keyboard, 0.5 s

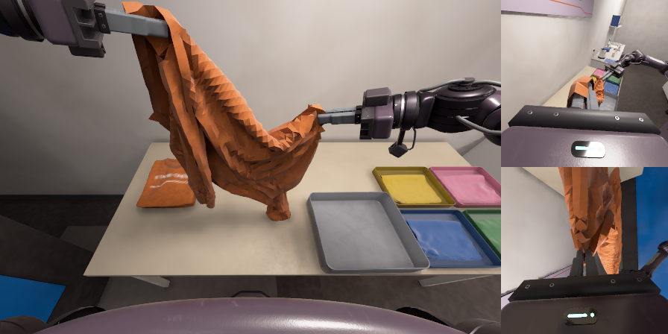R 168 241 348, -85 36 39, -42 0 -91, 4. L -139 73 335, 88 24 41, 43 -2 -90, 3. Base. Head 0 50. Camera 848, 0 77 64, 100 0 0

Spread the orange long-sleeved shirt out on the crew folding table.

R> a19 f59 w4 i2 q3 j3 x1 L> d25 r63 w11 k2 q3 j4 z2
